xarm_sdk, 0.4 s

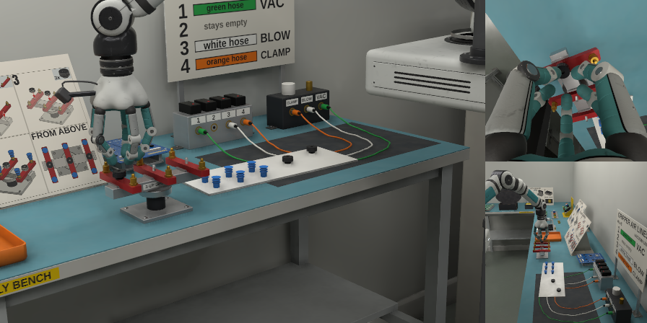R 490 508 1007, 0 0 -100, 15 -99 0, 33, tips 0 -25 147, 24 -8 147, 15 20 147, -14 20 147, -23 -8 146. Camera -722 1301 1399, 72 -64 -28, -67 -74 -3
arm.set_servo_cartesian([490.5, 507.7, 1006.6, 179.9, -0.1, 8.6])
arm.set_gripper_position(179)
arm.move_thumb(0.0, -24.9, 146.9)
arm.move_index(24.0, -8.1, 146.9)
arm.move_middle(14.6, 19.6, 146.6)
arm.move_ring(-13.7, 20.5, 147.1)
arm.move_little(-23.1, -8.2, 146.5)

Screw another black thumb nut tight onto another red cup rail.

arm.set_servo_cartesian([495.9, 414.7, 1019.1, 180.0, -0.1, 34.0])
arm.set_gripper_position(177)
arm.move_thumb(0.0, -24.8, 147.0)
arm.move_index(23.4, -7.6, 147.0)
arm.move_middle(14.9, 19.8, 146.0)
arm.move_ring(-13.7, 20.4, 147.1)
arm.move_little(-23.5, -8.5, 145.8)
